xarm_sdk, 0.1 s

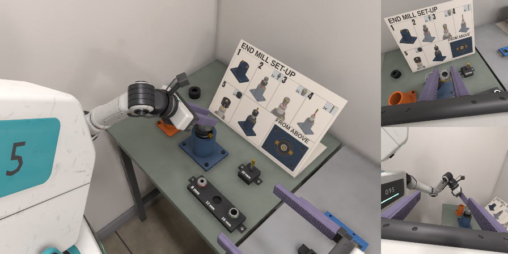R 384 -98 417, -10 99 -7, 100 10 -2, 128. L 556 249 239, 73 -5 -68, -7 -100 0, 31. Camera 169 -229 918, 36 54 -76, 82 -57 -1
right.set_servo_cartesian([383.7, -98.0, 416.9, -167.8, -85.9, 83.4])
right.set_gripper_position(850)
left.set_servo_cartesian([556.2, 249.4, 239.5, 180.0, -47.4, -4.1])
left.set_gripper_position(206)

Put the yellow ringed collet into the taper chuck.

right.set_servo_cartesian([383.5, -98.0, 417.1, -168.2, -85.9, 83.8])
left.set_servo_cartesian([572.3, 286.0, 250.5, 180.0, -47.4, 1.9])
left.set_gripper_position(140)
